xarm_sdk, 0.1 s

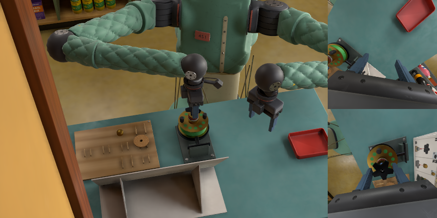R 623 -26 157, 0 0 -100, 95 30 0, 56. L 689 214 203, 0 0 -100, 62 79 0, 75. Camera 1808 104 1514, -65 -13 -75, -16 99 -4
right.set_servo_cartesian([623.3, -25.6, 156.6, 179.9, -0.2, 107.5])
right.set_gripper_position(432)
left.set_servo_cartesian([689.2, 213.8, 202.7, -179.8, 0.0, 141.9])
left.set_gripper_position(581)

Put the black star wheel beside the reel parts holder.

right.set_servo_cartesian([623.5, -26.8, 156.1, 180.2, -0.1, 131.5])
right.set_gripper_position(355)
left.set_servo_cartesian([689.0, 213.6, 202.9, -179.9, 0.0, 142.0])
